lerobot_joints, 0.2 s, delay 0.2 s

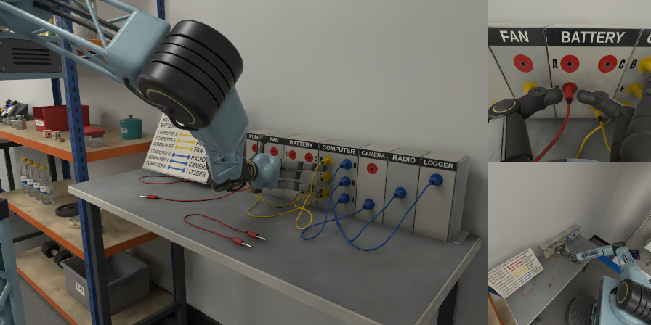R joints 98 108 52 104 -46 -47 34, 658 -478 107, 90 -41 -17, -42 -91 -4, 21, tips 0 -23 158, 30 122 159, 0 22 160, -30 124 158. Torso joints 790. Base. Camera -470 -712 412, 92 31 -24, 32 -95 -1
{"j1.pos": 97.6, "j2.pos": 107.9, "j3.pos": 52.1, "j4.pos": 103.9, "j5.pos": -45.6, "j6.pos": -46.6, "j7.pos": 33.9, "grip.pos": 14, "thumb_x.pos": 0.0, "thumb_y.pos": -23.0, "thumb_z.pos": 157.8, "index_x.pos": 30.3, "index_y.pos": 122.4, "index_z.pos": 159.0, "middle_x.pos": 0.0, "middle_y.pos": 21.5, "middle_z.pos": 159.9, "ring_x.pos": -30.3, "ring_y.pos": 124.2, "ring_z.pos": 157.5, "t1.pos": 790.4, "forward.pos": 0.0, "left.pos": 0.0, "turn_left.pos": 0.0}

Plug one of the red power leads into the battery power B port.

{"j1.pos": 98.7, "j2.pos": 107.6, "j3.pos": 51.0, "j4.pos": 106.2, "j5.pos": -45.5, "j6.pos": -47.9, "j7.pos": 32.9, "grip.pos": 14, "thumb_x.pos": 0.0, "thumb_y.pos": -23.5, "thumb_z.pos": 157.6, "index_x.pos": 30.3, "index_y.pos": 125.9, "index_z.pos": 155.6, "middle_x.pos": 0.0, "middle_y.pos": 21.7, "middle_z.pos": 159.9, "ring_x.pos": -30.3, "ring_y.pos": 131.7, "ring_z.pos": 149.5, "t1.pos": 790.5, "forward.pos": 0.0, "left.pos": 0.0, "turn_left.pos": 0.0}
